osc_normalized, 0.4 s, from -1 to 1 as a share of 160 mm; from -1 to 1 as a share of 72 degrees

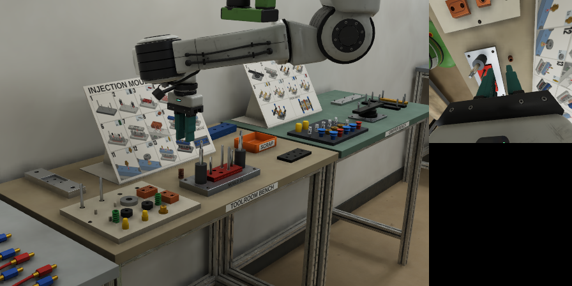R 808 -42 142, 0 0 -100, 100 -1 0, 26. Base. Camera -195 997 570, 62 -72 -30, -75 -66 2

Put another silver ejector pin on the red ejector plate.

[0.230, 0.619, -0.039, 0.000, 0.000, 0.000, 0.44, 0.000, 0.000, 0.000]
